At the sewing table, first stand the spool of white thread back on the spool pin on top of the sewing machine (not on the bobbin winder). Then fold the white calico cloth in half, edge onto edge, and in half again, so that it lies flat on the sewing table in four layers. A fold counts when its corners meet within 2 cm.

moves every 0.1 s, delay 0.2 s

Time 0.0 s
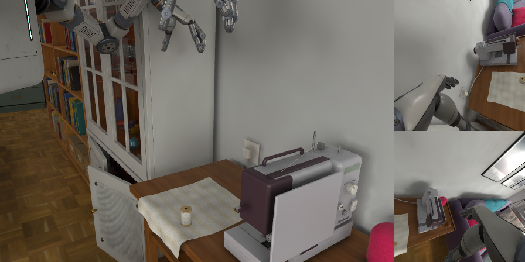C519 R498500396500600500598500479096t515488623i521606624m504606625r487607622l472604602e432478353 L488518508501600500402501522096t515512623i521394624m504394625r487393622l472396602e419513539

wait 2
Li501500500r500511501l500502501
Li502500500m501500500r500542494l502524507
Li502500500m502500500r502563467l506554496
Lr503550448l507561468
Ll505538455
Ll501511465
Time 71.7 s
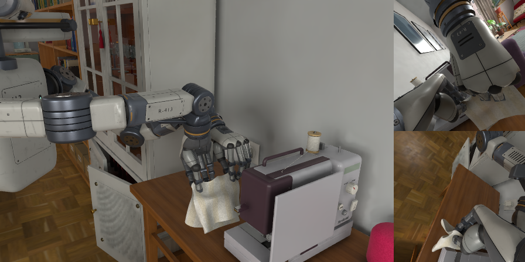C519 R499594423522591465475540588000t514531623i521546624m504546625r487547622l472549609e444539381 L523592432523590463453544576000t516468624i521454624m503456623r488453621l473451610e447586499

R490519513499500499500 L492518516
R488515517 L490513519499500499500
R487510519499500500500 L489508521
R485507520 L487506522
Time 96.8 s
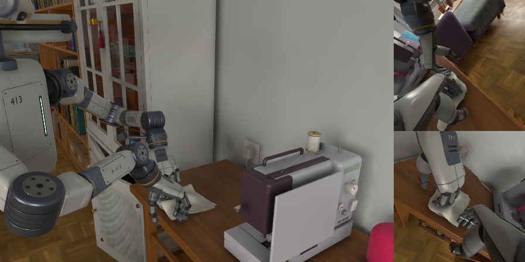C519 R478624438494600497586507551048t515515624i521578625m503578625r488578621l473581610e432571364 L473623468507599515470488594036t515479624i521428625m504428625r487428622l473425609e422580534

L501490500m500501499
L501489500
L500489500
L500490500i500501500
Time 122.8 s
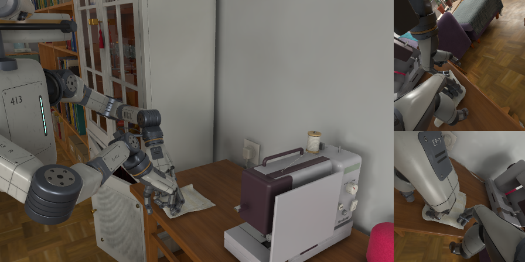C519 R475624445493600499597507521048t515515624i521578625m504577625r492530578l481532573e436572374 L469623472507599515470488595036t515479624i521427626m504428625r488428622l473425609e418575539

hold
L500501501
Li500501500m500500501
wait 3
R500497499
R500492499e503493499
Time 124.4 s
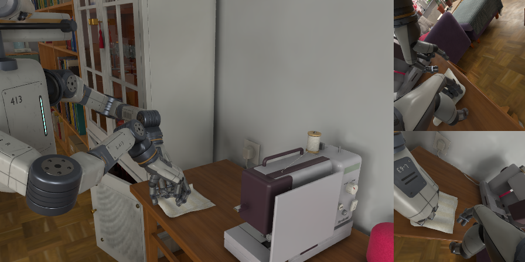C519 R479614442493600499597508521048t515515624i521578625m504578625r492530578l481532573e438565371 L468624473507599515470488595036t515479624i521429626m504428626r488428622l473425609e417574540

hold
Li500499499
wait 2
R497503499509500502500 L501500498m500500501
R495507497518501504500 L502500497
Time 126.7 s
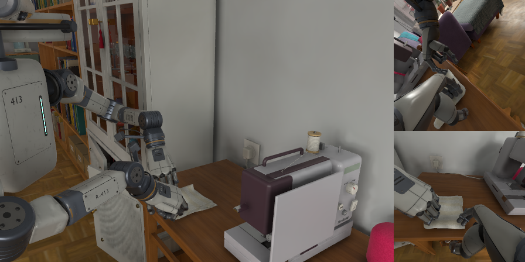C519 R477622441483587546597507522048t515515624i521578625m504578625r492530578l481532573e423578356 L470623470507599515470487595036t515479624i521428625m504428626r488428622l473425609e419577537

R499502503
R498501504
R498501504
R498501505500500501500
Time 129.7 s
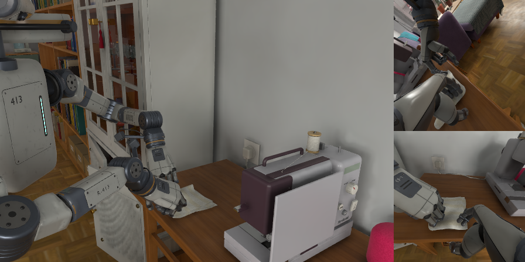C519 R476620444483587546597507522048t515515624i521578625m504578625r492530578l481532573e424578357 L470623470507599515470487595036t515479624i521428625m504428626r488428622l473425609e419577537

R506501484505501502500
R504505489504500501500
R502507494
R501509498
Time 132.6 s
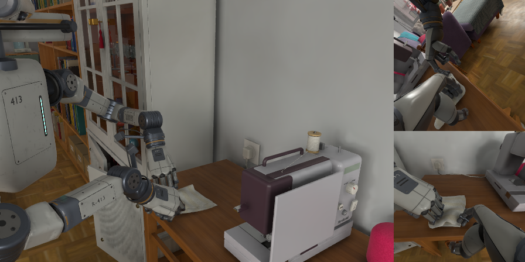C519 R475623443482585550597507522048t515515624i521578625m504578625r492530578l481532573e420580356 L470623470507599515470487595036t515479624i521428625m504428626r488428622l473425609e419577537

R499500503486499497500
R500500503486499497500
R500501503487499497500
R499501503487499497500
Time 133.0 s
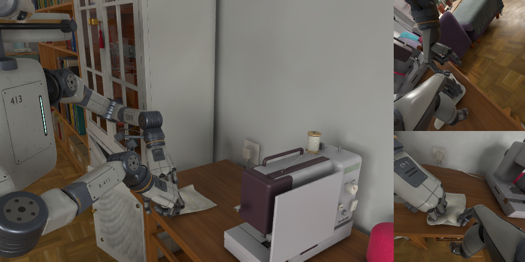C519 R474623444485593534597508521048t515515624i521578625m504578625r492530578l481532573e426578361 L470623470507599515470487595036t515479624i521428626m504428626r488428622l473425609e419577537

R499501503487499496500
R499502503487499497500
R499503503487499497500
R499503503488499497500
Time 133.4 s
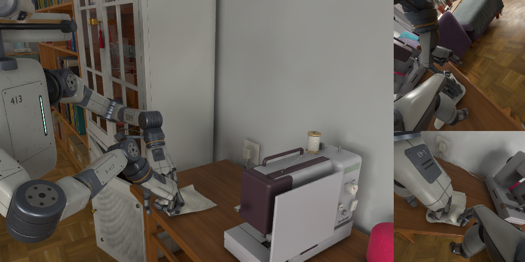C519 R474624444490599512597507521048t515515624i521578625m504578625r492530578l481532573e431576367 L470623470507599515470487595036t515479624i521428626m504428626r487428622l473425609e419577537

R499503502493499499500 Li500500499
hold
L500497500
L500493500
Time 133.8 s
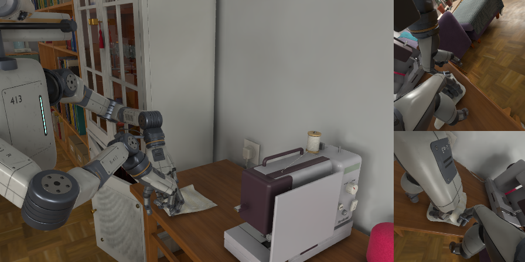C519 R474624445493600499597507521047t515515624i521577625m504578625r492530578l481532573e434574373 L470623470507599515470487595036t515479624i521428625m504428626r488428622l473425609e419577537

L500491501i500500501
L500490501
L500488501
L499486502
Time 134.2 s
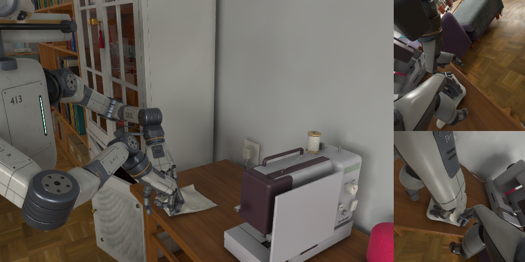C519 R474624445494600499597507522047t515515624i521577625m504578625r492530578l481532573e434574374 L470621471506599515470487594036t515479624i521428625m504428626r488428622l473425609e420576538

L499487502
L500488502
L500492501
hold
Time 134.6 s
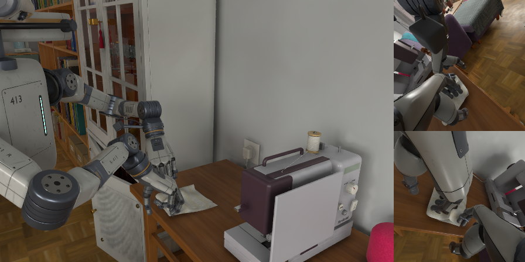C519 R474624445494600499597507522047t515515624i521577625m504578625r492530578l481532573e434574374 L470616471507599515470487595036t515479624i521428626m504428626r488428622l473425609e420573539

hold
hold
L502506497
L505512493
L505514492
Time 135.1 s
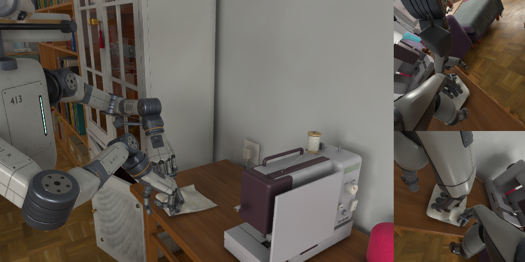C519 R474624445494600499597507522047t515515624i521577625m504578625r492530578l481532573e434574374 L470613471507599515470487595036t515479624i521428626m504428626r488428622l473425609e421572539

L504513493
L503512496
L502510498
L500509499
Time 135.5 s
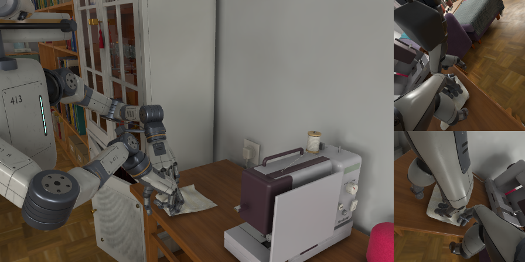C519 R474624445494600499597507522047t515515624i521577625m504578625r492530578l481532573e434574374 L471619468506599515470487595036t515479624i521428626m504428626r488428622l473425609e422577536

L500507500
L499504503
L497502505
L496501506
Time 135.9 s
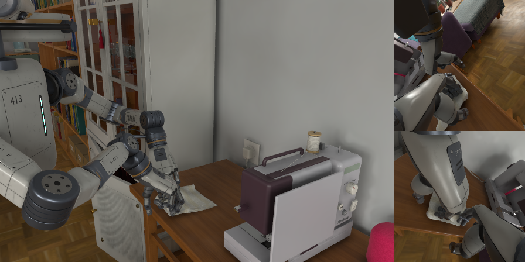C519 R474624445494600499597507522047t515515624i521577625m504578625r492530578l481532573e434574374 L472623468507599515470487595036t515479624i521428626m504428626r488428622l473425609e421579535

L496500506
L496500505
L497501505
L497501506
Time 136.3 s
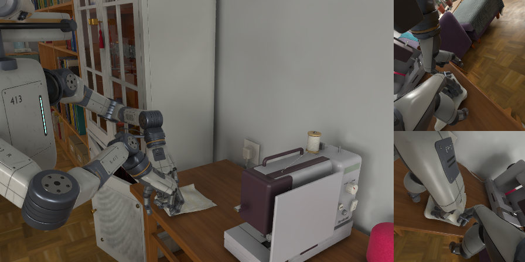C519 R474624445493600499597507522047t515515624i521577625m504578625r492530578l481532573e434574374 L470623470507599515470488595036t515479624i521428626m504428626r488428622l473425609e420577537

L497500505
L498500503i500501499
hold
hold
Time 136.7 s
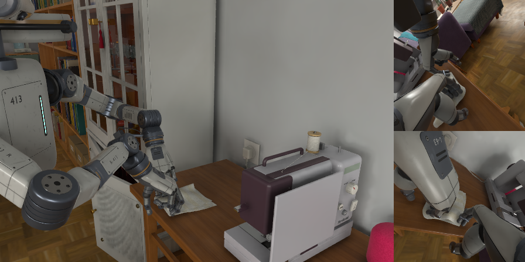C519 R474624445493600499597507522047t515515624i521577625m504578625r492530578l481532573e434574374 L469623472507599515470487595036t515479624i521428626m504428626r488428622l473425609e418574539

hold
L499501502
L498501504
L498502503i500499501
L499503502
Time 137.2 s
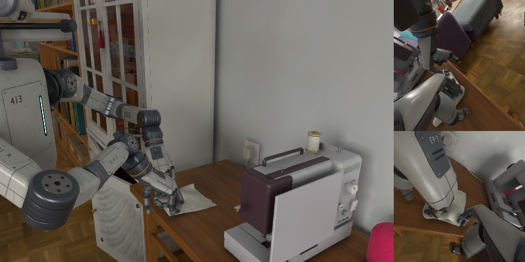C519 R474624445493600499597507522047t515515624i521577625m504578625r492530578l481532573e434574374 L468623473507599515470487595035t515479624i521429625m504428626r488428622l473425609e417574540

hold
hold
Li500501500
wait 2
R499497499e503495499
R499492499 L500500500
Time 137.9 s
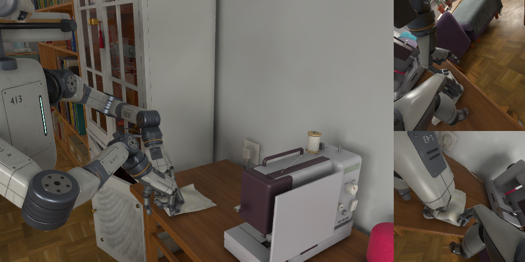C519 R474624445493600499597507522047t515515624i521577625m504578625r492530578l481532573e434574374 L468624474507599515470488595036t515479624i521428626m504428626r488428622l473425609e417573541

R500488500
R501487501 L500499500i500500499
R503486501500499500500 L500497500
R505487502500498500500 L500493500
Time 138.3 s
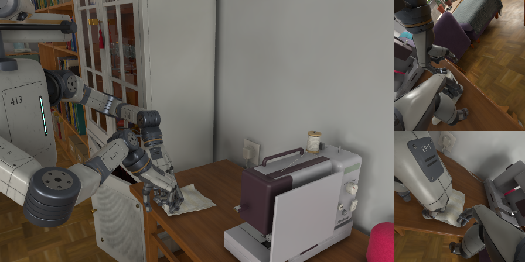C519 R474622445493600498597507522048t515515624i521578625m504578625r492530578l481532573e436572373 L468624474506599515470487595036t515479624i521428626m504428626r488428622l473425609e417573541

R509490505500496500500 L500488500i500500501
R514493508500495500500 L501485501
R517496509500494500500 L504483503500499500500
R518499509500493500500 L509483505500498500500
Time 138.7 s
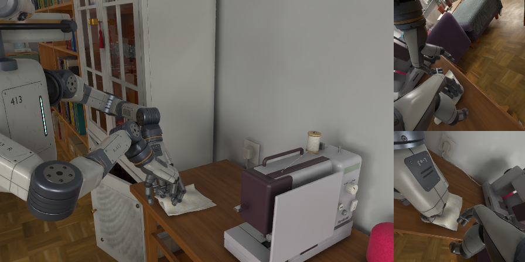C519 R476616445493600498597508524048t515515624i521578625m504578625r492530578l481532573e437569374 L468622474507599515470487595036t515479624i521428625m504428626r488428622l473425609e417571541

R518500509500493500500 L515488510500496500500
R518500509501493500500 L521494514500494500500
R517500509501493499500 L524498517500494500500
R518500508500493499500 L524499517500494500500
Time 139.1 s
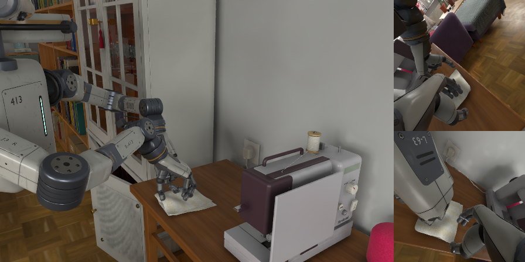C519 R483615449492600497594508533048t515515624i521578625m504578625r492530578l481532573e439567378 L471614475506599515468487594035t515479624i521428626m504428626r488428622l473425609e419569542

R518500509500493500500 L522499515500494500500
R518500509500493500500 L520499513500494500500
R515500508500494499500e504492512 L515500510500496500500
R512500506501495499500e504491509 L511500507500497500500
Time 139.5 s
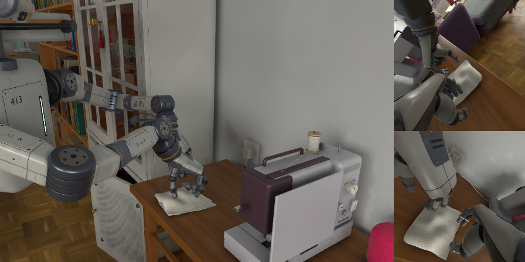C519 R492615453493600497589508544048t515515624i521578625m504578625r492530578l481532573e441566384 L482613483504599516458487590035t515479624i521428626m504428626r488428622l473425609e421569541

R507500503 L506500504
hold
hold
hold
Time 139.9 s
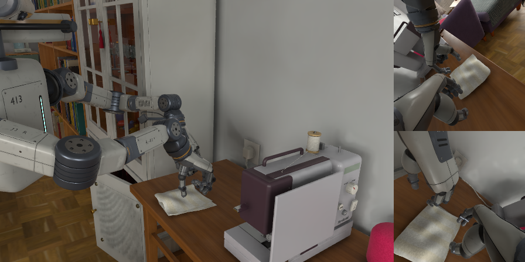C519 R497614456494600497586507551048t515515624i521578625m504578625r492530578l481532573e442563388 L487613487503599516454487588035t515479624i521428626m504428626r488428622l473425609e423570539

hold
R500502502 L501506500
R500504503 L501513500
R500505503 L501516500
R500505503499500500500 L502515500
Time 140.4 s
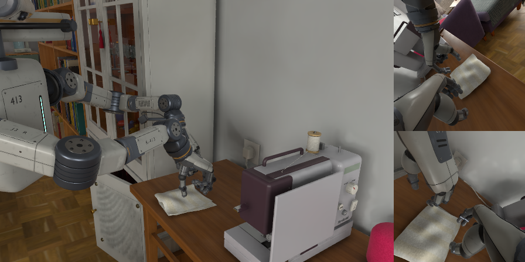C519 R497615456494600497586507550048t515515624i521578625m504578625r492530578l481532573e442563388 L487614487503599516454487588035t515479624i521428626m504428626r488428622l473425609e423570539

R500505503 L502512499
R500505503 L502508498
R500504503 L502506497
R499504503 L503506496
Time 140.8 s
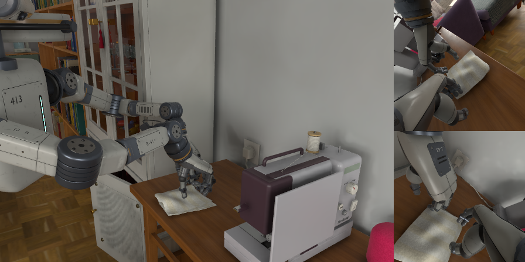C519 R497617457494600496586507550048t515515624i521578625m504578625r492530578l481532573e442564390 L488620486503599516454487588035t515479624i521428626m504428626r488428622l473425609e423573538

R499505503 L502506496
R500505503 L502505497
R500505502
R500506501 Li500499500
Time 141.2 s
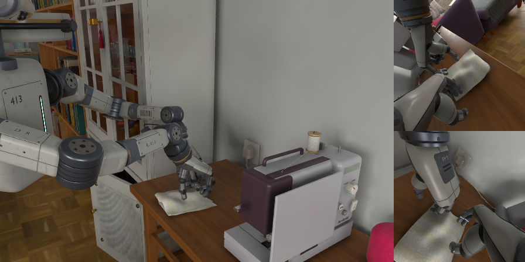C519 R497619459494600496586507550048t515515624i521578625m504578625r492530578l481532573e442565391 L489623485503599516454487588035t515479624i521429626m504428626r488428622l473425609e423575536

R500507500
R500506500 Li500498500
R500506500
R500506500 Li500497500
